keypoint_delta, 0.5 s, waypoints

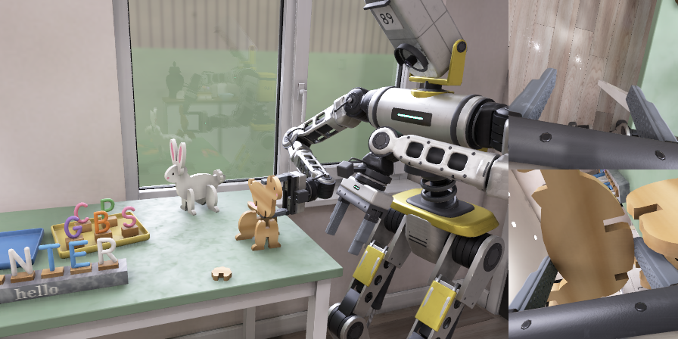R 41 379 1025, -85 1 -53, 1 100 0, 85. L 189 357 744, -38 92 -12, -32 -1 95, 80. Base. Camera 1267, 1 28 96, 100 -2 0

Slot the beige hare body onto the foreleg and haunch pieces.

R499513499501515499501486499 L498499500504502500505502500 B500500500
